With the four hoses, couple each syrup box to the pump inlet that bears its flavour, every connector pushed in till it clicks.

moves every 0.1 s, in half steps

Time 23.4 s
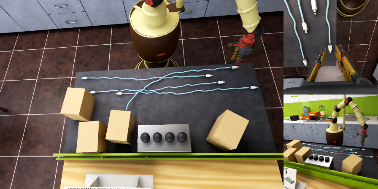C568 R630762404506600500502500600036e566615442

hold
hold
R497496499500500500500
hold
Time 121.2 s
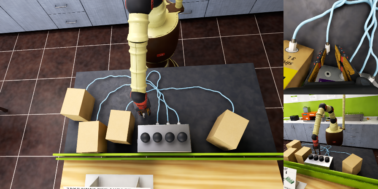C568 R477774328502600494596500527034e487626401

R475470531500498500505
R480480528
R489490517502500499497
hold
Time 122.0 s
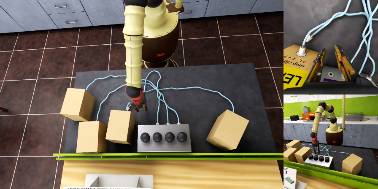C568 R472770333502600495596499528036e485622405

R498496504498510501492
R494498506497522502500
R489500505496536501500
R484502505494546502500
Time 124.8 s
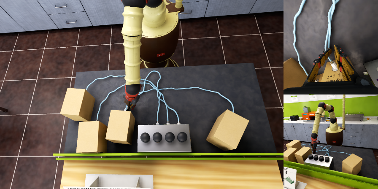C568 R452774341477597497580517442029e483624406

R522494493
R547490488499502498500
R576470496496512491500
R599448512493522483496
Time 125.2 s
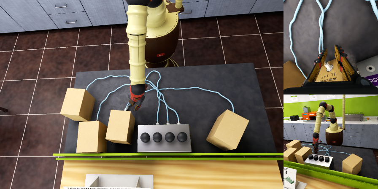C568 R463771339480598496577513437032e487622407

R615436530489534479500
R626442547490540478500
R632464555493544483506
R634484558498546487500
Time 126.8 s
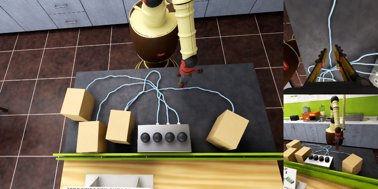C568 R539764370494600500500500400028e522609427

hold
hold
R497498502
R494498502
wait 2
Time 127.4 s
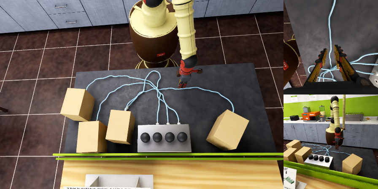C568 R538764370494600500500500400028e521609427

hold
R499516503
R499538503
R498562504
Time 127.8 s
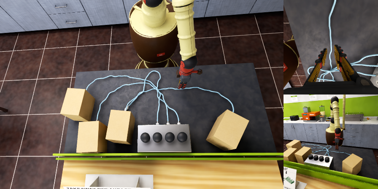C568 R538768370494600500500500400028e522611424

R497568502
R496560505
R498540504
R499518506
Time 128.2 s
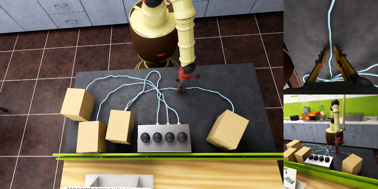C568 R538780370494600500500500400028e525619418

R498504504
hold
R497500502502500499472
hold
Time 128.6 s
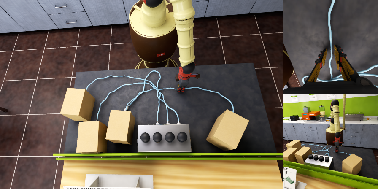C568 R538781370495600499500499400028e525620418

hold
R498500504
hold
hold
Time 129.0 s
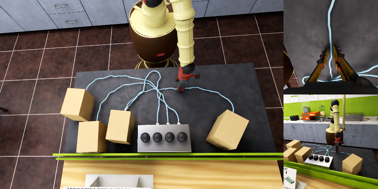C568 R538781370495600500500500400015e525620417

hold
hold
hold
hold
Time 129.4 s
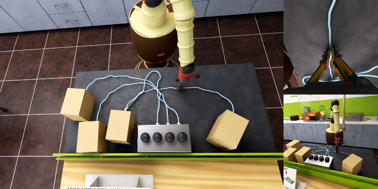C568 R538781370495600500500500400006e525620417

hold
hold
R512494500
R528490499
R539490498
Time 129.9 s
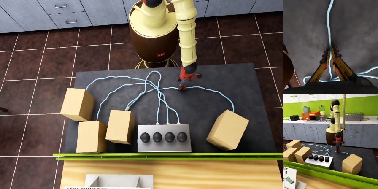C568 R542780370494600500500500400006e526620418

R544494498
R546496501
R548496500
R550494500
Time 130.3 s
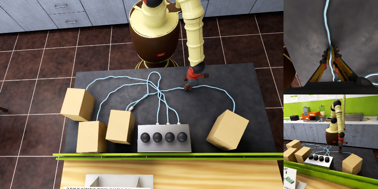C568 R552780369494600500500500400006e532621418

R549494502
R543494503
R534494501
R520496501
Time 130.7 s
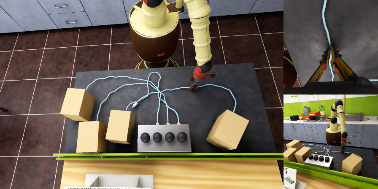C568 R560780370494600500500500400006e536622419

hold
hold
hold
hold
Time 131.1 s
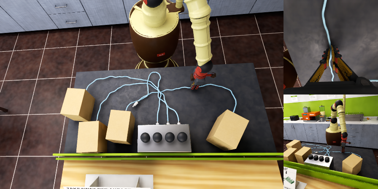C568 R561780370495600500500500400006e537622419

hold
R511496502
R523496502
R534496501
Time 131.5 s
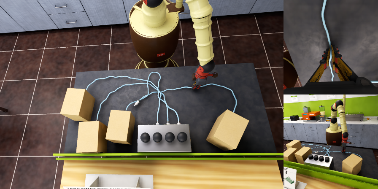C568 R564780370494600500500500400006e538622419

R534498501
R532498501
R526498500
hold
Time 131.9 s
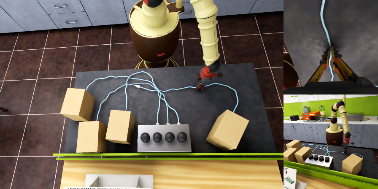C568 R571780369494600500500500400006e542624419

R503496501
hold
hold
hold
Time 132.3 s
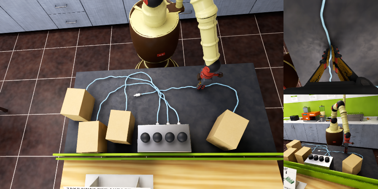C568 R571780369495600500500500400006e542624419

hold
hold
R498496501500500500517
hold
hold
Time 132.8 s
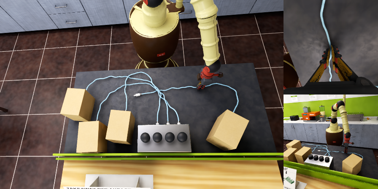C568 R571780369495600500500500400007e542624419

hold
hold
hold
hold
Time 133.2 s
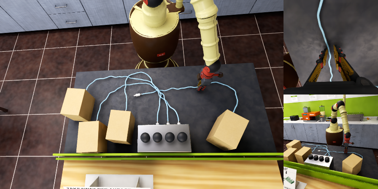C568 R571780369495600500500500400024e542624419

hold
R496488501500500500512
R491468501
R478440500
R461416499
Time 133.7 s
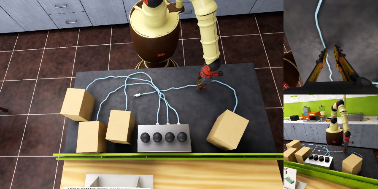C568 R569774369495600500500500400027e540620422

R435416499500498500500
R402434497500496500500
R378460496501496502500
R367480494501496502500
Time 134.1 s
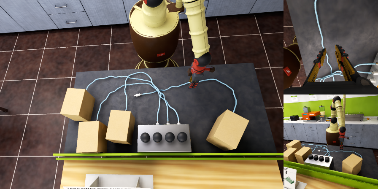C568 R551761369495600499502499400036e527609428

R364492496501494502500
R363494499501494502500
R360494498499494503500
R356494496499494503500
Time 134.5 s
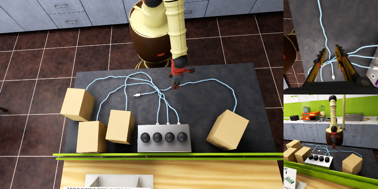C568 R524760368496600500506500400036e513606429

R354494493499494503500
R355494490499494503500
R361498485
R370504484499496503500
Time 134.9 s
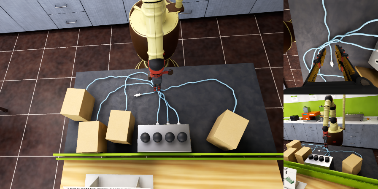C568 R495759366496600499510499400036e499605428

R384508487
R398508490
R416506493
R439504494
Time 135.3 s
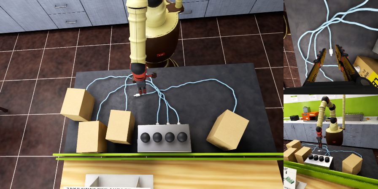C568 R473761363496600499511499401036e489608425

R463504498
R483500499
hold
hold
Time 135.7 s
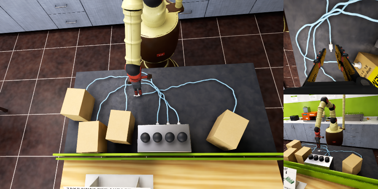C568 R468762363495600499511499401036e487608424

hold
hold
hold
R504498502
hold
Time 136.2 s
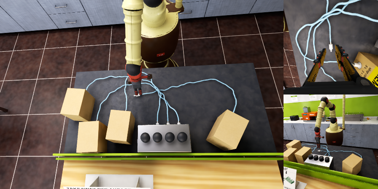C568 R468762363495600499511499401036e487608424

hold
hold
R501520502500498500500
R501546502500496500500
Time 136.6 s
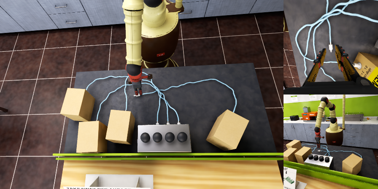C568 R469763362495600499511499401036e487609423

R503570505500496500500
R503574505500496500500
R503566508
R501546504
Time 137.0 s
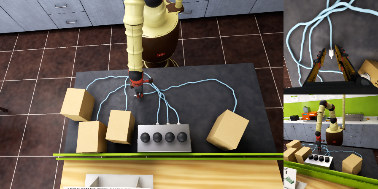C568 R469778363495600500514501401036e485619415

R499522503
hold
hold
R501502504500500500464
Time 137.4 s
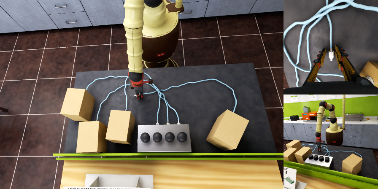C568 R469781363495600499514499401036e484620414

hold
R501502504501500502500
hold
hold
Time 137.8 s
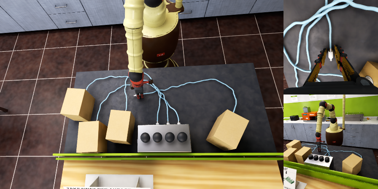C568 R469781362495600498514499401027e484620414

hold
hold
hold
R502498506
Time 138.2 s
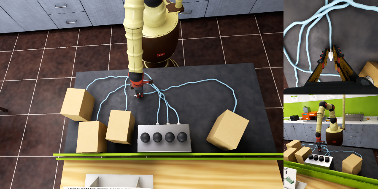C568 R469781363495600498514499401017e484620414

R501484502501496502500
R501468494501492502500
R503450483500488500500
R506444480500484500500
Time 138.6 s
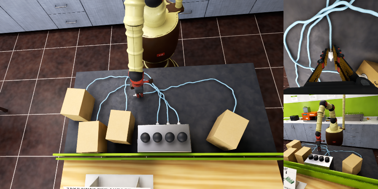C568 R469776361494600499519500402017e485617416

R506454480500482500500
R503470483500484500500
R502486492
hold
